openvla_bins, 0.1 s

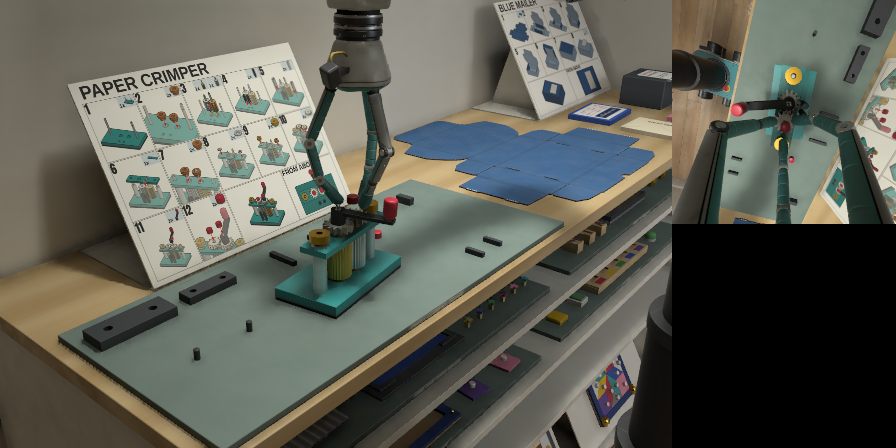R 24 -37 958, -1 93 36, -59 -30 75, 32, tips 0 -18 199, 18 10 200, -25 13 202. Base. Camera 485, -1 -92 -40

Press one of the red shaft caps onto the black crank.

128 128 128 128 128 128 36 128 128 128 128 128 128 129 128 128 128 128 128
